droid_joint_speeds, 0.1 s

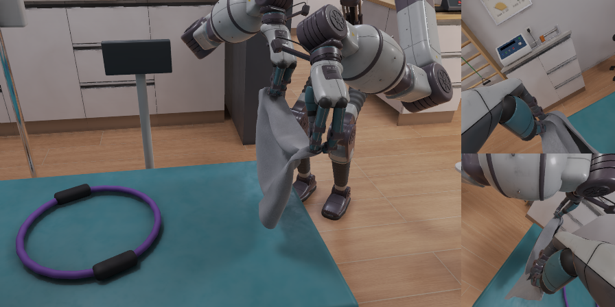R joints 87 20 -54 112 45 -96 21, 669 70 305, -6 -19 -98, 70 69 -18, 0, tips 22 43 154, 33 61 155, 6 60 154. L joints 77 26 -27 94 -1 -98 62, 899 302 305, 17 6 -98, -69 -70 -17, 1, tips 24 -41 154, 32 -61 155, 6 -63 155. Torso joints 304. Camera 1599 565 688, -72 -50 -49, -58 82 1

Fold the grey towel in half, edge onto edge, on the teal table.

[-0.13, 0.11, -0.01, -0.13, -0.06, 0.24, -0.17, 1.00, 0.000, 0.000, 0.000, 0.000, 0.000, 0.000, 0.000, 0.000, 0.000, -0.03, -0.13, -0.08, -0.25, -0.12, 0.21, 0.09, 1.00, 0.000, 0.000, 0.000, 0.000, 0.000, 0.000, 0.000, 0.000, 0.000, 0.000]
